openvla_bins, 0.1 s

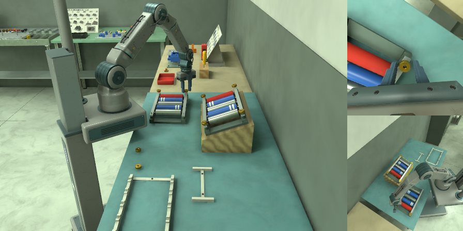R 78 -157 1878, 3 89 46, 86 -25 44, 36. Base. Camera 1637, -3 -89 -46

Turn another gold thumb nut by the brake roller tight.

128 128 128 127 88 107 84 128 128 128
